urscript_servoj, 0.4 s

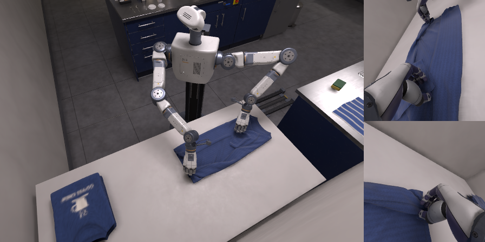R joints 73 -9 -93 45 42 -52 61, 696 136 39, 9 2 -100, 98 19 9, 12, tips 15 33 124, 21 60 126, 4 60 125, -13 61 122, -28 63 109. L joints 31 106 -79 137 12 -26 76, 319 377 40, 0 0 -100, -99 16 0, 31, tips 14 -24 125, 21 -70 125, 4 -70 125, -13 -71 121, -28 -72 109. Torso joints 688. Base. Camera 1158 184 1183, -57 -14 -81, -24 97 0
servoj([1.2809, -0.1630, -1.6221, 0.7826, 0.7270, -0.9062, 1.0658]) # right
rq_move(223) # right
set_thumb([0.015, 0.033, 0.124]) # right
set_index([0.021, 0.060, 0.126]) # right
set_middle([0.004, 0.060, 0.125]) # right
set_ring([-0.013, 0.061, 0.122]) # right
set_little([-0.028, 0.063, 0.109]) # right
servoj([0.5433, 1.8438, -1.3770, 2.3856, 0.2028, -0.4540, 1.3235]) # left
rq_move(173) # left
set_thumb([0.014, -0.024, 0.125]) # left
set_index([0.021, -0.070, 0.125]) # left
set_middle([0.004, -0.070, 0.125]) # left
set_ring([-0.013, -0.071, 0.121]) # left
set_little([-0.028, -0.072, 0.109]) # left
set_torso([0.688])
set_base([0.000, 0.000, 0.0000])

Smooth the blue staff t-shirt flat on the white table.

servoj([1.2560, -0.1830, -1.6337, 0.7361, 0.7140, -0.8717, 1.0668]) # right
set_little([-0.027, 0.063, 0.109]) # right
servoj([0.5577, 1.7979, -1.4281, 2.3545, 0.1273, -0.4652, 1.3687]) # left
set_thumb([0.015, -0.024, 0.125]) # left
set_middle([0.004, -0.069, 0.125]) # left
set_ring([-0.013, -0.070, 0.121]) # left
set_little([-0.027, -0.072, 0.109]) # left
set_base([0.000, 0.000, -0.0002])
